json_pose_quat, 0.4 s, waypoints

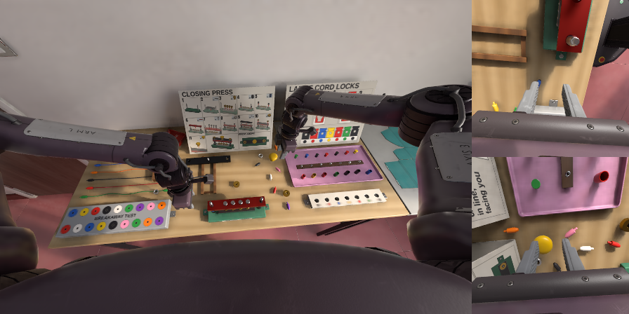R 548 -220 82, -1 0 -100, -100 -5 1, 37. L 332 158 103, 0 0 -100, -100 -5 0, 37. Base. Head -2 56. Camera 127 -2 689, 55 -2 -83, -3 -100 0
{"right": {"position": [0.548, -0.220, 0.082], "rotation": [0.002, 0.725, -0.689, -0.002], "gripper": 0.037}, "left": {"position": [0.332, 0.158, 0.103], "rotation": [0.001, 0.726, -0.687, 0.000], "gripper": 0.037}, "base": [0.000, 0.000, 0.000], "head": [-0.028, 0.981]}

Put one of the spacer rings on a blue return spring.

{"right": {"position": [0.583, -0.140, 0.070], "rotation": [0.000, 0.725, -0.689, -0.001]}, "left": {"position": [0.383, 0.283, 0.080], "rotation": [0.000, 0.727, -0.687, -0.001]}, "head": [-0.030, 0.981]}
